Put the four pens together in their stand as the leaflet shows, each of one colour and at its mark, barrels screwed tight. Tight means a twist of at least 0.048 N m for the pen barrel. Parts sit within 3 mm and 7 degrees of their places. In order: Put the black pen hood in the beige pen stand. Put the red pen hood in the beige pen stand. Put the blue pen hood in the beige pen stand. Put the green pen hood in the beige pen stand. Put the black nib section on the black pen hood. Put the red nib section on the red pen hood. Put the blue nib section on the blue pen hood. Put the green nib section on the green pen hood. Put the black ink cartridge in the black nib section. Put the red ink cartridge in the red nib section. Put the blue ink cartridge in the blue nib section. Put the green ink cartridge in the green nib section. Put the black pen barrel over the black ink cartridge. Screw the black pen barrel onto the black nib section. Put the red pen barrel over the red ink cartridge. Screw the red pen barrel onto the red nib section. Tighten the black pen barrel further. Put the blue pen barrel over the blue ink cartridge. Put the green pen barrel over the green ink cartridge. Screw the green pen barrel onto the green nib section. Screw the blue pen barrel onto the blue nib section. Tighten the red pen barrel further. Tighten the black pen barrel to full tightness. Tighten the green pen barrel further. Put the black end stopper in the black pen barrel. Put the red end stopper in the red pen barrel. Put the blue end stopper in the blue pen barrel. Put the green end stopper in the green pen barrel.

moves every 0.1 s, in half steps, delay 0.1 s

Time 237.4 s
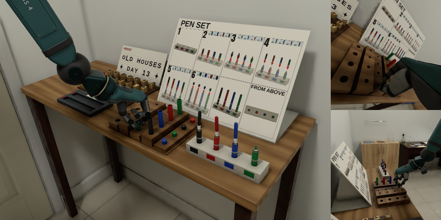C529 R476601419510599504593490536002t515535624i516560625m506543572e409472389

Rt500497501i499502501m500500501
R500500500m500500501
Rt500508500i501493500
Rt500508499i501492499
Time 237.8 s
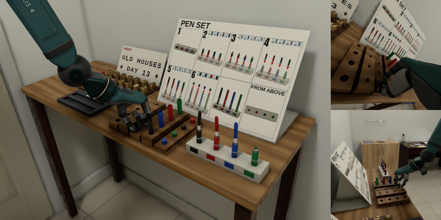C529 R476602419510599504593489536009t515529625i515564626m506543574e410473389

Rt500507499i501492499
Rt500506500i501494500
Rt500500499i500499500
Rt501504498i501495498m500500499
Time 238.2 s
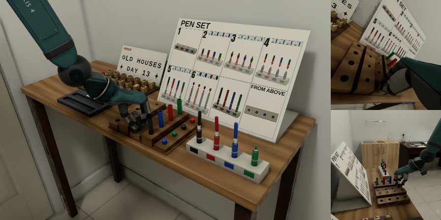C529 R476602419510599504593489536000t515536625i516557626m506543574e410473389

Rt501509496i501491496m500500497
Rt501512496i502489495
Ri502490496m500500497
Rm500500497
